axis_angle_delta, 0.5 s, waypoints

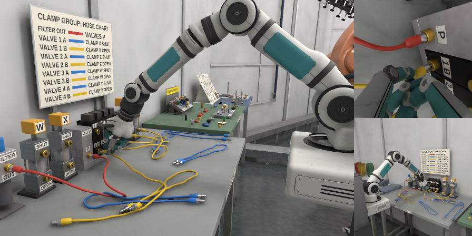R 779 50 57, 47 6 -88, 39 -91 15, 16, tips 0 -9 146, -20 7 93, 17 23 146, -9 5 147, 12 4 124. Base. Camera 160 806 393, 40 -89 -22, -91 -41 1

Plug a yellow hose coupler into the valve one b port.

position: 0.5 0.0 0.1; rotation: 0.04 -0.98 -0.17 0.6; gripper: 1.2; thumb: 0.0 1.5 -1.0; index: 0.0 0.0 0.1; middle: 0.0 0.0 0.0; ring: 1.7 -0.1 -0.5; little: 0.0 0.0 0.0
base: 0.0 0.0 0.0
